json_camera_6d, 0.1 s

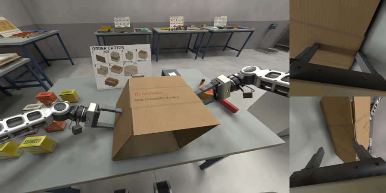R 256 11 452, -84 47 25, -51 -58 -63, 83. L -138 106 455, 89 24 40, -44 72 55, 110. Base. Head -8 42. Camera 452, 0 -74 -67
{"right": {"position": [0.256, 0.011, 0.452], "rotation": [0.150, 0.661, -0.735, -0.514, -0.583, -0.629], "gripper": 0.083}, "left": {"position": [-0.138, 0.106, 0.455], "rotation": [0.156, 0.658, -0.737, -0.436, 0.715, 0.546], "gripper": 0.110}, "base": [0.000, 0.000, 0.000], "head": [-0.139, 0.732]}

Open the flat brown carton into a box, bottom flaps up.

{"right": {"position": [0.252, 0.020, 0.459], "rotation": [0.153, 0.662, -0.734, -0.357, -0.655, -0.666], "gripper": 0.094}, "left": {"position": [-0.110, 0.093, 0.450], "rotation": [0.153, 0.664, -0.732, -0.265, 0.741, 0.617], "gripper": 0.110}, "base": [0.000, 0.000, 0.000], "head": [-0.138, 0.732]}
